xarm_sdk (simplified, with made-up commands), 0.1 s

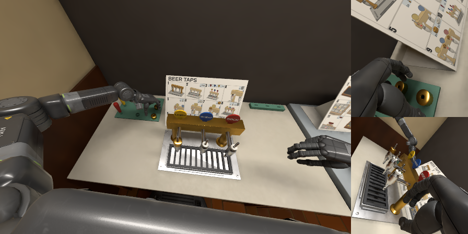R 252 -387 222, 14 38 -91, 31 86 40, 26, tips 15 26 124, 24 67 126, 7 68 126, -10 40 66, -21 39 60. L 518 206 78, 0 0 -100, -71 71 0, 71, tips 15 -4 127, 24 -89 125, 6 -90 125, -10 -40 66, -22 -39 60. Base. Head 7 52. Camera 75 8 625, 60 7 -80, 12 -99 0
right.set_servo_cartesian([251.6, -386.6, 221.7, 156.1, -0.1, 159.9])
right.set_gripper_position(233)
right.move_thumb(15.1, 26.1, 124.2)
right.move_index(23.7, 67.0, 125.6)
right.move_middle(6.6, 67.7, 125.6)
right.move_ring(-10.3, 40.2, 65.7)
right.move_little(-21.1, 39.0, 59.6)
left.set_servo_cartesian([517.9, 205.9, 78.3, 179.9, 0.0, -135.0])
left.set_gripper_position(625)
left.move_thumb(15.2, -3.8, 126.8)
left.move_index(23.8, -89.1, 125.4)
left.move_middle(6.2, -89.6, 125.3)
left.move_ring(-10.3, -39.8, 66.2)
left.move_little(-21.5, -38.8, 59.8)
base.move(0.0, 0.0, 0.0)
head.move(6.8, 51.7)

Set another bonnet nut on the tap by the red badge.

right.set_servo_cartesian([251.7, -386.6, 221.7, 156.2, -0.1, 159.9])
right.set_gripper_position(234)
right.move_thumb(15.0, 25.3, 124.2)
right.move_index(23.7, 66.4, 125.6)
right.move_middle(6.6, 67.8, 125.6)
right.move_ring(-10.3, 40.1, 65.6)
right.move_little(-20.9, 38.9, 59.6)
left.set_servo_cartesian([517.7, 204.4, 65.4, 179.9, 0.0, -135.0])
left.set_gripper_position(542)
left.move_thumb(15.4, -5.1, 124.0)
left.move_index(23.7, -81.3, 125.5)
left.move_middle(6.2, -81.2, 125.3)
left.move_ring(-10.4, -40.1, 65.8)
left.move_little(-21.4, -38.8, 59.8)
head.move(6.7, 51.7)
